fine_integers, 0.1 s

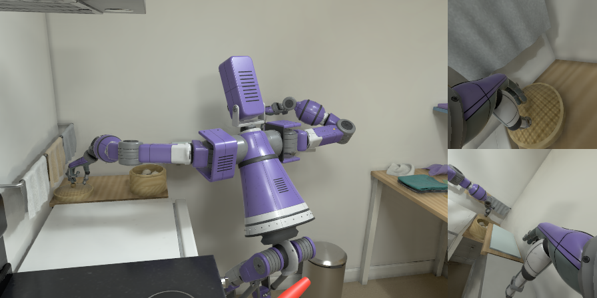R 353 -198 294, 31 35 -88, 59 66 47, 96, tips 15 -12 123, 21 106 124, 4 106 125, -13 107 122. L 579 614 70, 8 9 -99, -62 -77 -12, 36, tips 15 -22 124, 24 -72 125, 6 -73 126, -10 -40 66. Base. Camera -1124 892 724, 81 -51 -29, -53 -85 2
35285,-19843,29383,10400,26985,6710,9600,1496,-1197,12308,2111,10566,12424,395,10619,12530,-1255,10669,12163,57862,61419,7032,-28557,10063,-660,3558,1469,-2176,12443,2369,-7198,12540,596,-7272,12551,-975,-3996,6572,0,0,0

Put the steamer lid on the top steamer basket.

35291,-19841,29381,10399,26987,6708,9600,1493,-1193,12310,2112,10562,12425,393,10616,12531,-1256,10666,12164,58387,62021,7027,-28642,10091,-634,3572,1493,-2228,12445,2367,-7202,12538,593,-7211,12547,-977,-3995,6581,-4,0,0
